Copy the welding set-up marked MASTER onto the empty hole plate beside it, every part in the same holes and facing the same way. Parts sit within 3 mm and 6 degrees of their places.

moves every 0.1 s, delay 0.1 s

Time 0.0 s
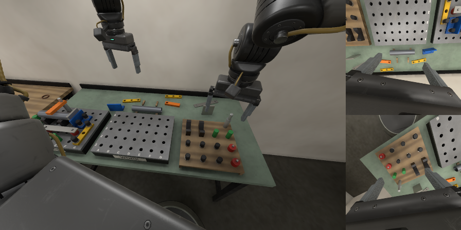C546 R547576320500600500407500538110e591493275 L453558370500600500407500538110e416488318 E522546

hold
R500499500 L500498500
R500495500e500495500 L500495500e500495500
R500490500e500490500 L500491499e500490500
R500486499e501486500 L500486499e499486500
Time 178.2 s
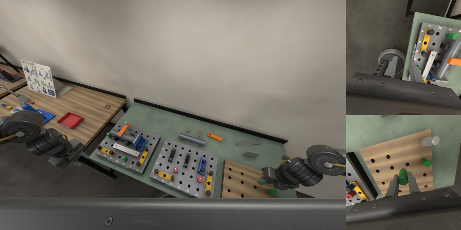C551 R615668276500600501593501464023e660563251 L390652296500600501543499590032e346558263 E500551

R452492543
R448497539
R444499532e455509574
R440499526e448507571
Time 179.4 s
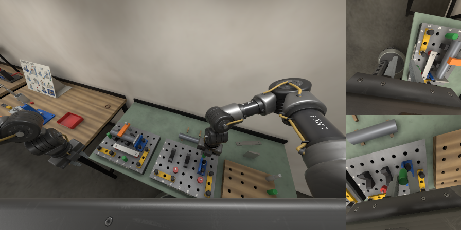C551 R543663308501600500593499464023e596569323 L390652296500600500543500590032e346558262 E500551

R436499507e434496509
R437499507e439501503
R439501506e444503499
R443503505e447505495
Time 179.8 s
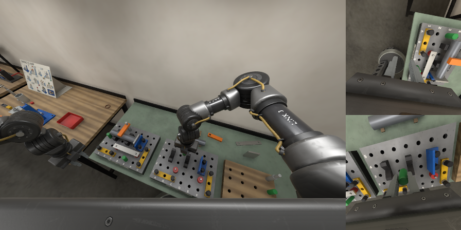C551 R515663311501600500594499465023e566568328 L390652296500600500543500590032e346558263 E500551

R453506504e456507493
R464508504e468507493
R472512503e473510492
R478517503
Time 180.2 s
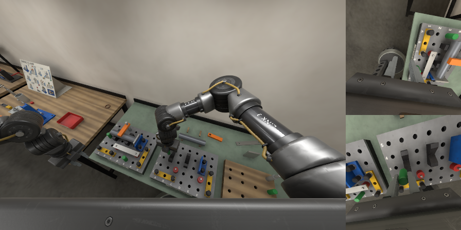C551 R495666313501600500594499465023e547570326 L390652296500600500543500590032e346558263 E500551

R486523502e487521492
R492525501
R497522500
R499516500
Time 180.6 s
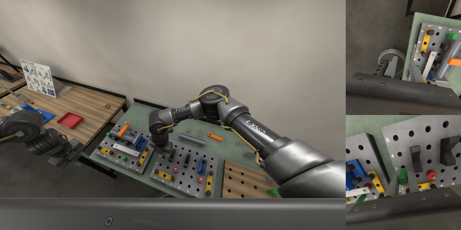C551 R487675314500600500594500465023e540578322 L390651296500600500543500590032e346558263 E500551

R501508499
hold
hold
R500499500
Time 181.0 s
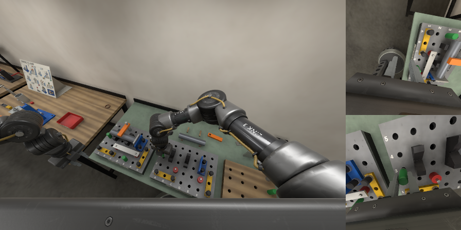C551 R487680314500600500594500465023e540581321 L390651296500600500543500590032e346558262 E500551

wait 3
R500500500
R500502499
R500504498
R500505499
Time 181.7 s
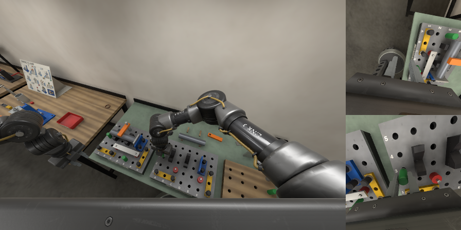C551 R487681314500600500594500465023e539581321 L390651296500600500543500590032e346558263 E500551

R500505500
R500505500
R500505500
R500506500
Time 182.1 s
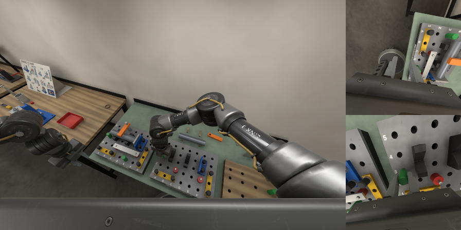C551 R487683314500600500594499465023e539583320 L390651296500600500543500590032e346558263 E500551

R500506500
R500505500
R500505500
R500505500
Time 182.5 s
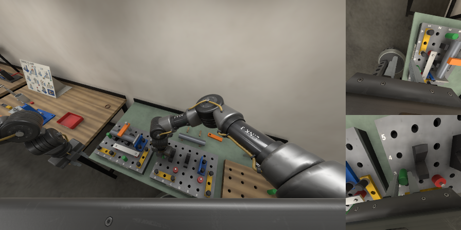C551 R487686314500600500594500465023e539585320 L390651296500600500543500590032e346558263 E500551

R500504500
hold
hold
R500499500
hold
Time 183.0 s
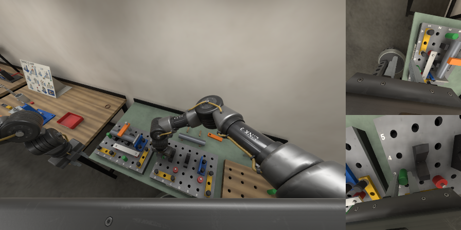C551 R487687314500600500594500465023e538586319 L390651296500600500543500590032e346558263 E500551

hold
hold
R500500500500500500514
R500501500500500500511
hold
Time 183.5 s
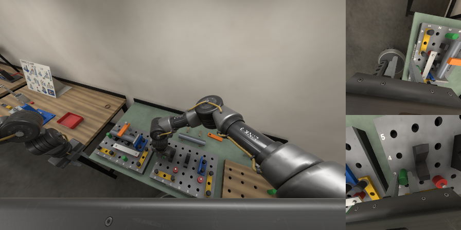C551 R487687314500600500594500465027e538586319 L390651296500600500543500590032e346558263 E500551

hold
hold
R501500500
R501498500
R500491500
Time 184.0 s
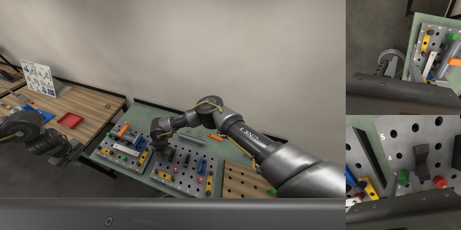C551 R487687314500600500594500465034e538586319 L390651296500600500543500590032e346558263 E500551

R501481500
R503470500
R509465499500501500512
R524469497
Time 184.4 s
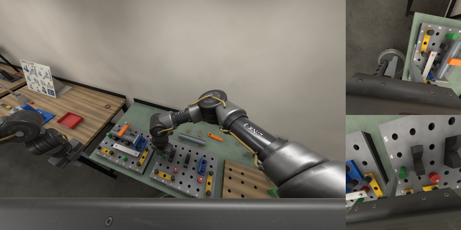C551 R488677314500600500594500465034e540581321 L390651296500600500543500590032e346558262 E500551

R541477495
R555487494499502500500
R562495494499503500500e557493508
R566499493500504500500e561495504
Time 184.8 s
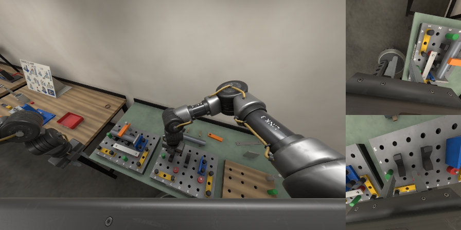C551 R506669312500600500593500462046e556575327 L390651296500600500543500590032e346558263 E500551

R565500492500504500500e562497499
R565500492499503500500e564496494
R565500492499503499500
R564500492500504499500
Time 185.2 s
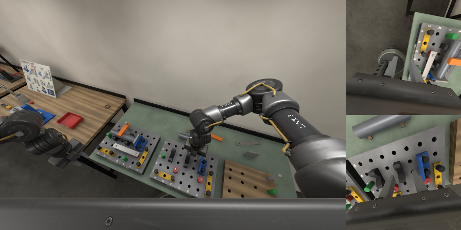C551 R534668308500600500591500458046e583573326 L390651296500600500543500590032e346558262 E500551

R564500491500504500500
R564500489500504500500
R563501487500504500500
R563501485500503500500e564493457
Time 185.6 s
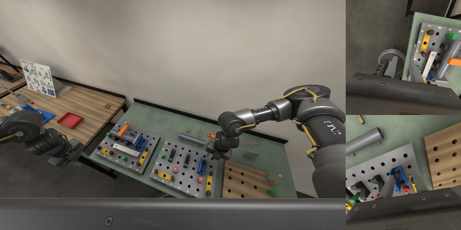C551 R561668304500600500588500452046e612571316 L390651296500600500543500590032e345558262 E500551

R563500483499503500500e561489451
R562499481
R560500478500502499500
R559500474500502499500
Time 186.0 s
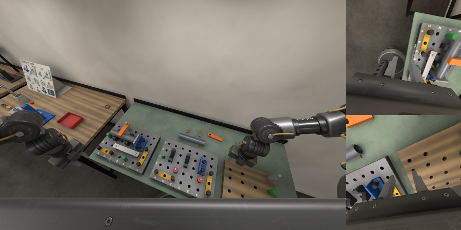C551 R588669296500600500586500449046e638568295 L390651296500600500543500590032e346558262 E500551

R558500470500503500500
R556500466500503500500
R552500464500503500500
R550501462500504500500
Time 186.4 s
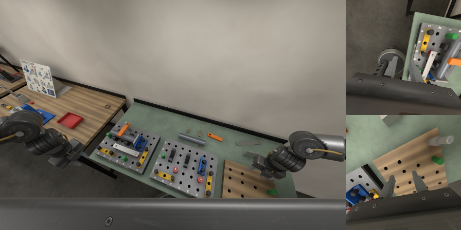C551 R613669283500600500584500445046e656564264 L390651296500600500543500590032e345558263 E500551

R547503464500504500500
R539507470
R530512477500501499500
R522519483
